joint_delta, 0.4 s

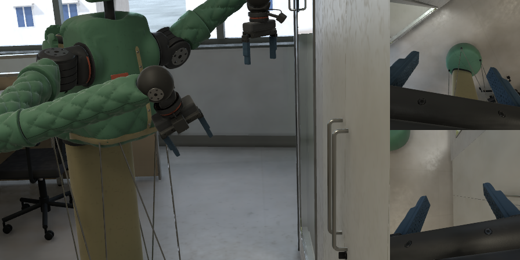R joints 75 53 -63 101 -70 86 -104, 775 -232 1162, -8 53 -84, 49 76 43, 87. L joints -26 126 43 130 122 -78 58, 545 263 1278, 0 0 -100, 0 -100 0, 110. Torso joints 730. Camera 1912 -1133 1630, -75 60 -29, 64 77 -7

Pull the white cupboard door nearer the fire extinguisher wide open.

R432490526474543375562492 L522470485515493481493500
